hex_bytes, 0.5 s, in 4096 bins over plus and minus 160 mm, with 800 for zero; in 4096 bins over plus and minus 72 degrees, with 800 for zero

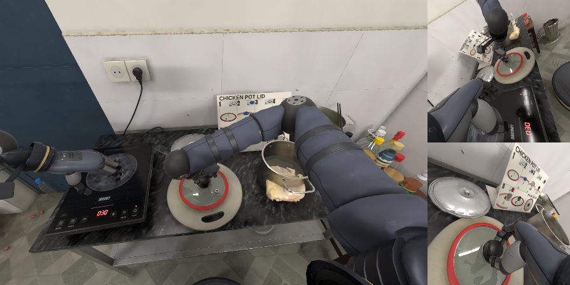R -39 503 346, -1 100 1, 58 0 82, 31, tips 16 24 124, 24 70 125, 6 70 124, -10 43 55, -22 42 50. L -320 404 255, 0 100 0, -84 0 -55, 60, tips 15 -10 125, 21 -84 125, 4 -84 125, -12 -85 122, -27 -87 109. Base. Head -18 43. Camera 577, 0 68 73, 100 0 0

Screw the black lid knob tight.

8007F87F67FD7F8A76D367F180B80180080080080080080080080080080080080080080080080080080060D800800800800800800800800800800800800800800800800800800800800
